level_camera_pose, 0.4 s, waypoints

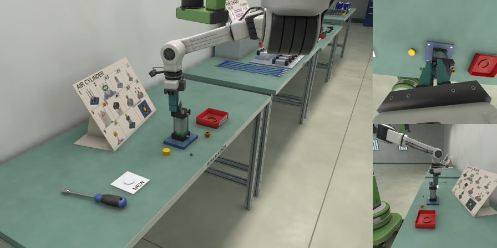R -48 526 1189, 0 100 0, 22 0 98, 14. Base. Camera 684, 0 45 89, 100 -1 0
R488631547500600500522500598014 B500500500

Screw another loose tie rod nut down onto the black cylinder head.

R488632547500600500438500578014
